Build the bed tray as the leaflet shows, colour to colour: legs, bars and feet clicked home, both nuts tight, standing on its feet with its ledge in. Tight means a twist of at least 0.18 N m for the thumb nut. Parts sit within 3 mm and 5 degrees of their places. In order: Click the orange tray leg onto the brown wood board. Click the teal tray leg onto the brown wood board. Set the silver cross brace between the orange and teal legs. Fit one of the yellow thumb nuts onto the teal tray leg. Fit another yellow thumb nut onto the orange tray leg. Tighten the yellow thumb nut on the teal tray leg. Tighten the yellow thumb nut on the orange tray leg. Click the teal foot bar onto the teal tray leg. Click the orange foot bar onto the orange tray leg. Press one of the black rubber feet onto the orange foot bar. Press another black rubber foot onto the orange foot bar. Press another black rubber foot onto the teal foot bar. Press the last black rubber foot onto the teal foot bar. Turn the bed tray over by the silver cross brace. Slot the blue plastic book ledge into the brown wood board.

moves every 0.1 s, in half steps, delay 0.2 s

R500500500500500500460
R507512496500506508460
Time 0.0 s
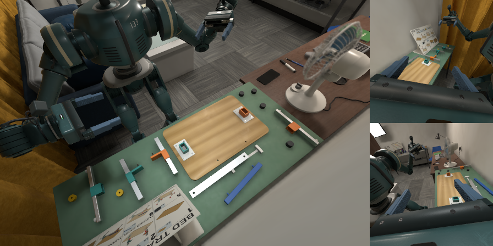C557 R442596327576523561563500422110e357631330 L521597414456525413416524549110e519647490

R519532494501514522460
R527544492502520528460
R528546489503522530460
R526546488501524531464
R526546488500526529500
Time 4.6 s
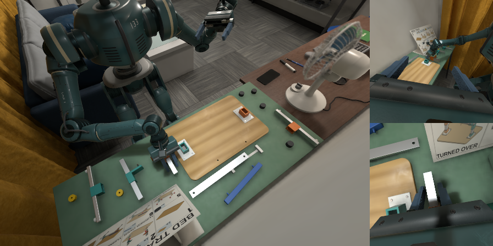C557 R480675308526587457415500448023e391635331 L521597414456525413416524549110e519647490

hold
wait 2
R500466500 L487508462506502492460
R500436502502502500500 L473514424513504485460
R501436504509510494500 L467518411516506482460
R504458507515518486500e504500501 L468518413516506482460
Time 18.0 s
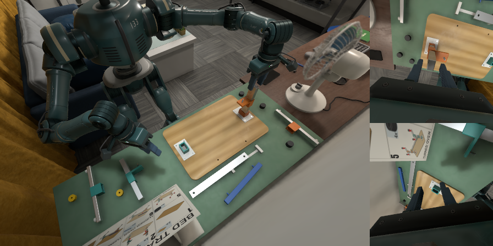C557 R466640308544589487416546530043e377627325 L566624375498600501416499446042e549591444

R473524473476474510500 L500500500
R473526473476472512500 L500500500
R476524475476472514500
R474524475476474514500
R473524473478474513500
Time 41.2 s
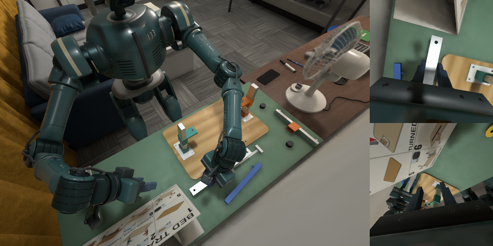C557 R467633282542586528411532533043e386619301 L515661292472595485445497584027e538606375

L521408555
L517414566498500502500
L509426578498500502500
L503436587499502504500
L497448597499502504500
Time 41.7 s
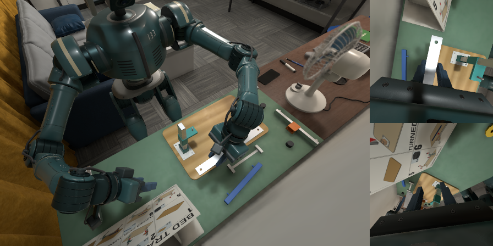C557 R467633282542586528411532533043e386619301 L521636306471594482445499583027e553598389

L492462602497500505500
L485480606497500505500
L478500603497502505500
L473530580
L475552553499500504500
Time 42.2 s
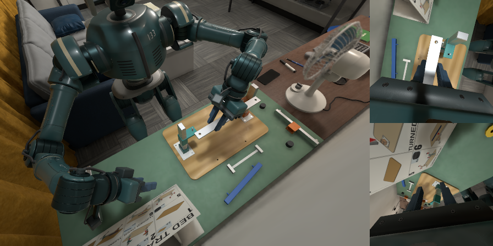C557 R467633282542586528411532533043e386619301 L519625332468592478445500584027e565598411

L483546526
L494526508
hold
L500504500
hold
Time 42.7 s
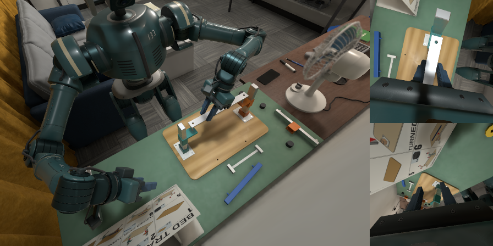C557 R467633282542587528411532533043e386619301 L514634342465591478445500584027e567603418

hold
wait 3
L499514496
L501528494502502500500
L501528496
L502520498
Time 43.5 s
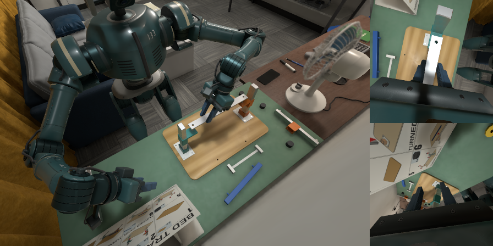C557 R467633282542587528411532533043e386619301 L514637342465591478446499584027e566605418

L500510500
hold
hold
L500506500
L500512500
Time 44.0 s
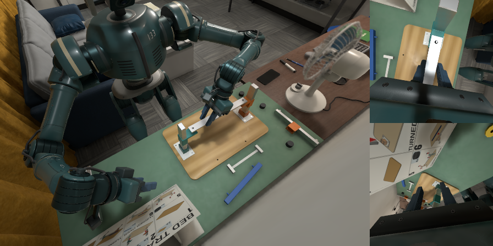C557 R467633282542587528411532533043e386619301 L514640341465591479446499584027e566606418

L500516500
L500516500
L500510500
hold
hold
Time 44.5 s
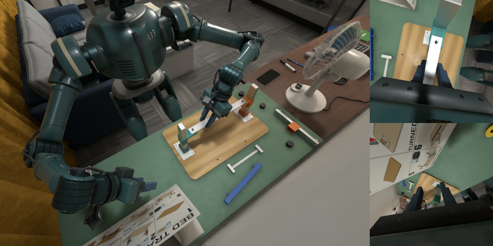C557 R467633282542587528411532533043e386619301 L514643341466591479446499584027e566607418

L500502500498500500525
L500500500
L500498500
L500492500
L507470503
L512446508
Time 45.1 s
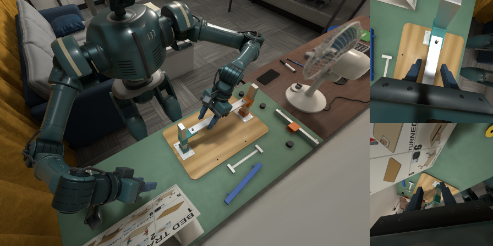C557 R467633282542587528411532533043e386619301 L514643341466591478446500584052e566607419

L512432509
L510428508
L507422503502500500500
L502420502
L500438502
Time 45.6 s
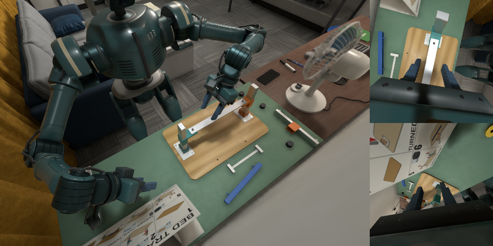C557 R467633282542587528411532533043e386619301 L517625343465591478446500584052e567599418

L500464502
L500484500
hold
hold
hold
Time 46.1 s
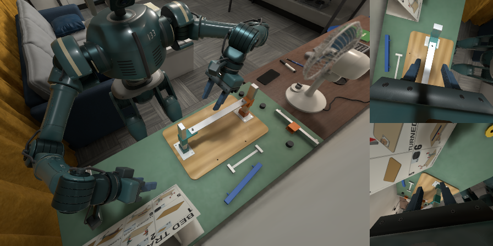C557 R467633282542587528411532533043e386619301 L517615343466591479446499584052e567595416

B500499496
B500495484
B500490468
B500485453
B500482442
B500480434
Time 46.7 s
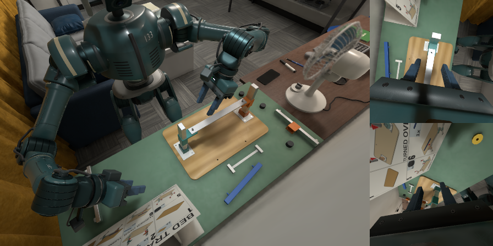C557 R452633278544587524415532541043e373619303 L507615335464591482454499589052e563595403

B500479433
B501480437
B501483444
B500487456
B500491471
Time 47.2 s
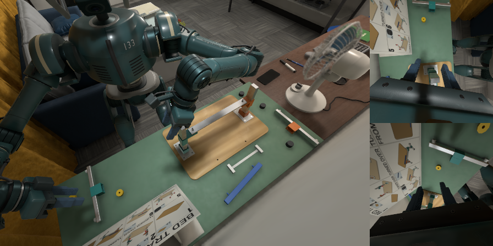C557 R406634273549586512428532561043e339619316 L474615313460591492478499598052e547595367

B500496487
hold
hold
hold
hold
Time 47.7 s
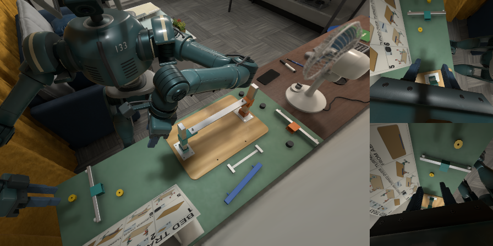C557 R400633273549587510430532564043e332619320 L470615311460591493481499598052e542595360

R484526504497496513508
R469552509492490527500
R463560510491488531500e477490509
R463558510491488531500e477486509
R463558508491490531500
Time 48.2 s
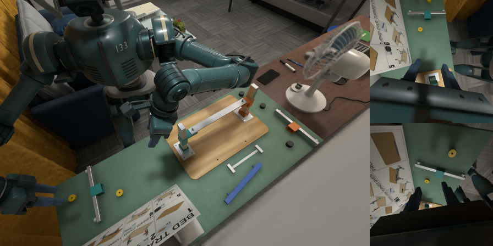C557 R395642275535593508422524558051e329619322 L469615311460591493481499598052e542595360

R463560508491490531500
R463560508491488531500
R465554508491488531500
R475538506493492522500
R484522504497496513500
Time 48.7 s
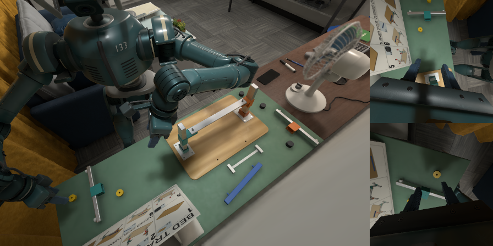C557 R385658277506600502412504548051e326619324 L469615311460591493481499598052e542595360

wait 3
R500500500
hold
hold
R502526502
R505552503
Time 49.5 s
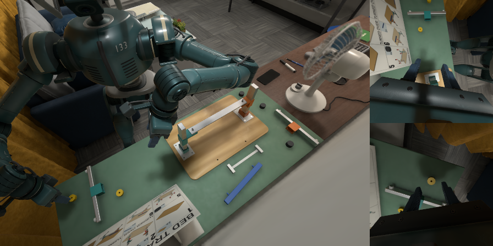C557 R383661278500600500411500546051e326619324 L469615311460591493481499598052e542595360

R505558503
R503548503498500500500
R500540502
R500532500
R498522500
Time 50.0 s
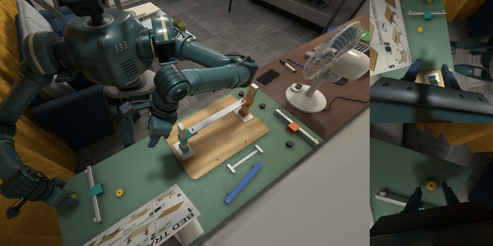C557 R384674278500600499411501546051e326624326 L469615311460591493481499598052e542595360

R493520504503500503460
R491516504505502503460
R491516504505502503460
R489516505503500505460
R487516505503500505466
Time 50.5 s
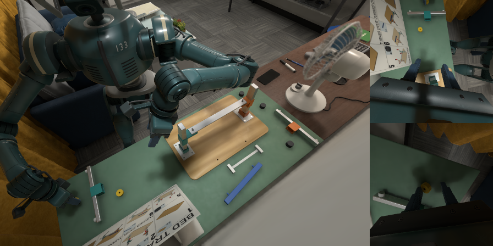C557 R385675278502600498411503546038e326625327 L469615311460591493481499598052e542595360

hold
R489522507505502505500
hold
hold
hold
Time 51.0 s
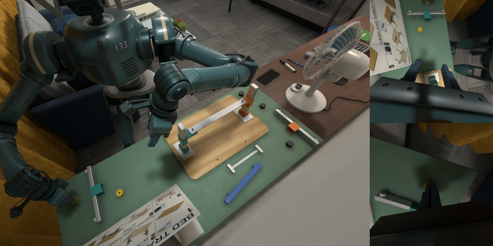C557 R384674278502600497411503546000e326624327 L469615312460591493481500598052e542595360

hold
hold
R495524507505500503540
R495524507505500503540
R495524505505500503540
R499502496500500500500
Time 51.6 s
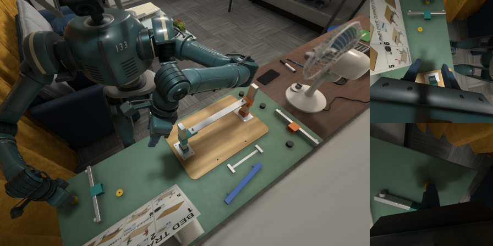C557 R384674278501600498411501546006e326624326 L469615312460591493481499598052e542595360

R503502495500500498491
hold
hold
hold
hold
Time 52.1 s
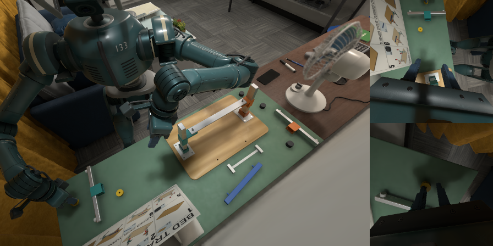C557 R384674277501600498411502546017e326624326 L469615311460591493481499598052e542595360

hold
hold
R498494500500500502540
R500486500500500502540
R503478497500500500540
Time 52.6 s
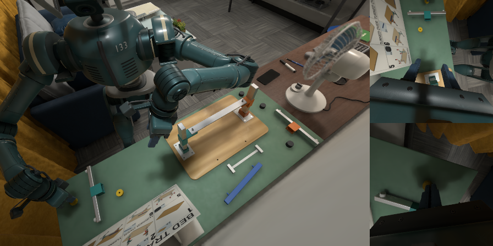C557 R384673278501600498411501546009e326624326 L469615311460591493481499598052e542595360

R507478494502500500533
R506478492
R506480492502500502500
R505484493
R503490495
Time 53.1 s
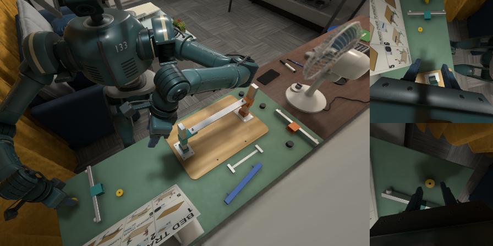C557 R385668276500600500411500546051e328622324 L469615311460591493481499598052e542595360

R502496498
hold
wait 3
R500524500
R500548500502500500500
R500552500
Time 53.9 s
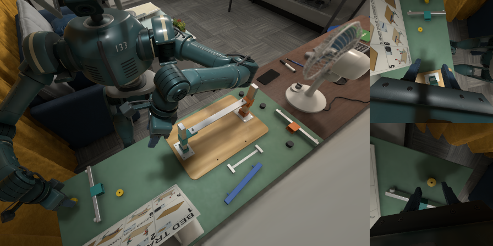C557 R385668275500600500411500546051e329622324 L469615311460591493481499598052e542595360

R500538500
R500522500
hold
hold
R498500500500500500460
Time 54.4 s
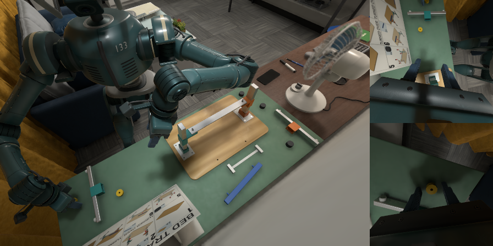C557 R385677275500600501411500546051e330625325 L469615311460591493481499598052e542595360

R498500500500500500460
R500500500500500500460
R500500500500500500460
hold
R500500500
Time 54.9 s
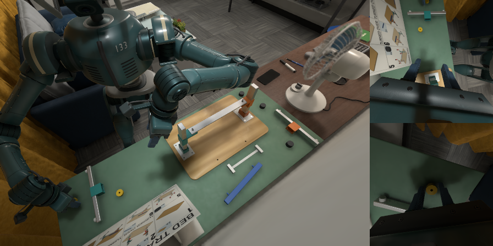C557 R385677275500600501411500546027e330625325 L469615311460591493481499598052e542595360

hold
hold
R500478500 L493508495506486499503
R500456500 L488516491512470499500
R500446500 L485518489516464498495
R500452502 L485518489516464498500
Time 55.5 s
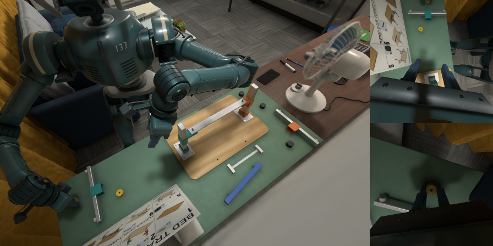C557 R385674275500600500411500546024e329623324 L468616311461592493474496597055e541595359

R500472500 L485518489514466497500
R500490500 L485518487514466497500
L483518488514464499500
L485518489512464499500
L485518489512466497500
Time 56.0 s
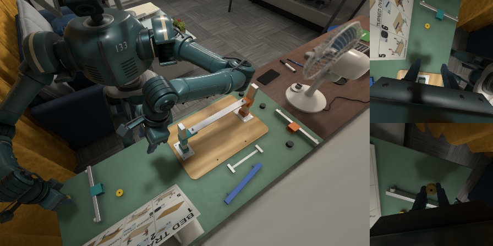C557 R385665275500600501411500546024e329621323 L464621307465594494444484581050e537595354

L485518489514466497500
L485518489512464497500
L485518489512464497500
L483516489512464497500
L485518489512464497500
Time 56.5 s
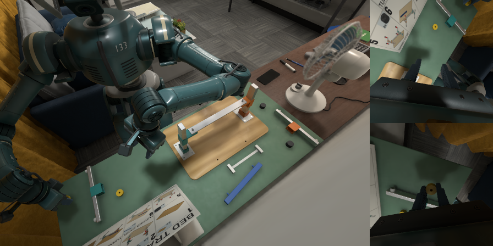C557 R385665275500600501411500546024e329621323 L460626304469595495420477555050e533595350

L485518489510464498500
L485518489510464498500
L485518487510464498500
L485518487510464498500
L483518489510464498500
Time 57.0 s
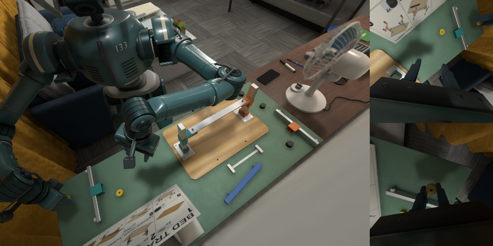C557 R385665275500600501411500546024e329621323 L455632301474596495405475519050e529595346

L485518489510464498500
L485518489510464498500
L485518489510464498500
L483518489507464496500
L485518489507462496500
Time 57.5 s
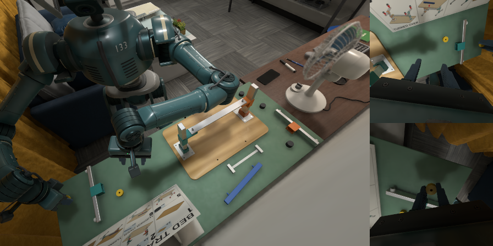C557 R385665275500600501411500546024e329621323 L451637298478597497404478483050e523596342

L485516489507462496500
L485518489508464498500
L483518489508464498500
L485518489507462496500
L485518489505464497500
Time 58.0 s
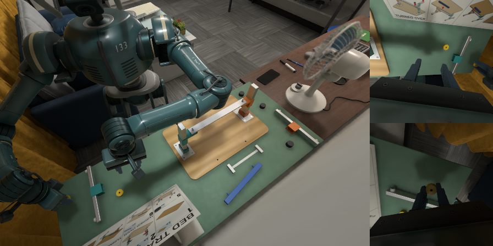C557 R385665275500600501411500546024e329621323 L447642295482598497416483449050e517597339

L485518489505464497500
L485518489505464497500
L485518487505464497500
L485518489505462497500e475498489
L483516489505462497500e475494489
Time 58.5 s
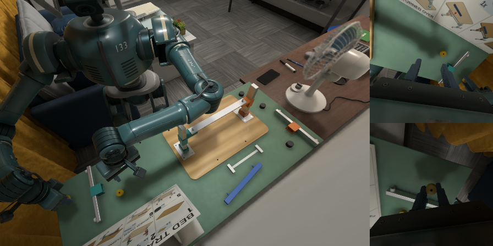C557 R385665275500600501411500546024e329621323 L443646292487599498435489424050e511598336

L483516489503464497500e475502491
L485518489503464497500e475506491
L485516489503462497500
L485518487503462495500
L483516488503462495500
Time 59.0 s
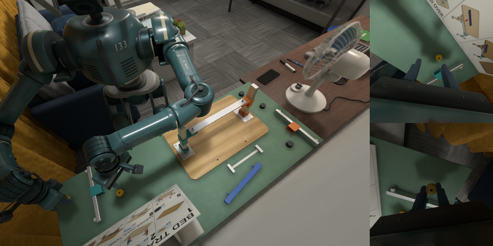C557 R385666276500600501411500546024e329621323 L439651289491600498466495406050e504598333

R500500500 L483518489503464497500
L485518489503464497500
L485518489501462496500
L485518489501462496500
L485518489501464496500
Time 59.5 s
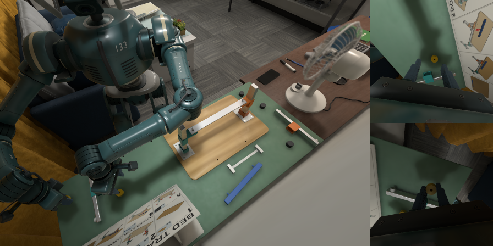C557 R385665275500600501411500546024e329621323 L434656286495600500501500400050e496600331

L485518489501464496500
L485516489502464498500
L490512492500474498500
L495506495500486498500
hold
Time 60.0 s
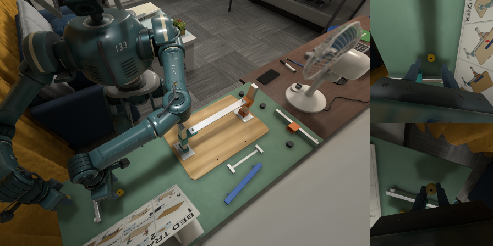C557 R385665275500600501411500546024e329621323 L430661283499600500535501406050e488602330

hold
hold
L500500500
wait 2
L500526500
L498550500
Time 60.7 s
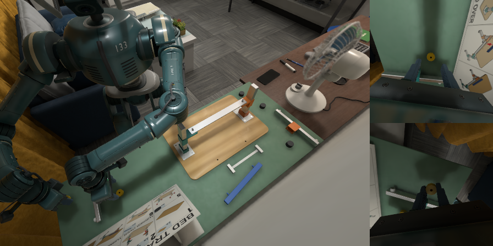C557 R385665275500600501411500546024e329621323 L430661283500600500538500408050e488602330

L498554500
L500546500
L500538500498500500500
L500530500
L500518500
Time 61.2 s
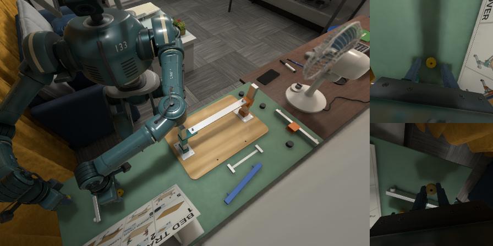C557 R385665275500600501411500546024e329621323 L430674283500600500538500408050e486608331

L500506500
hold
L500500500500500500460
L500500500500500500460
L500500500500500500460
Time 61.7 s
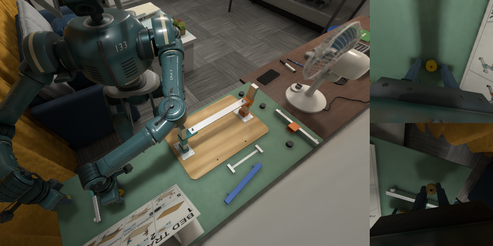C557 R385665275500600501411500546024e329621323 L430676283500600500538500408045e486609331

L500500500500500500464
hold
hold
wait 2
R500486498490492502500 L500468500
R499472494482482502500 L500436500
